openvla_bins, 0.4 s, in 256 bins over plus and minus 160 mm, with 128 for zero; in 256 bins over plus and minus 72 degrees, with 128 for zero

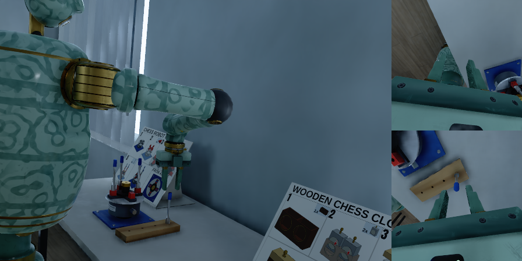R -84 189 1338, -9 99 13, 91 3 41, 36. L -528 78 1524, -10 99 14, 100 9 3, 42. Base. Camera 528, 10 -99 -13

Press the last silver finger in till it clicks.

125 153 132 128 128 128 84 128 128 128 128 128 128 97 128 128 128
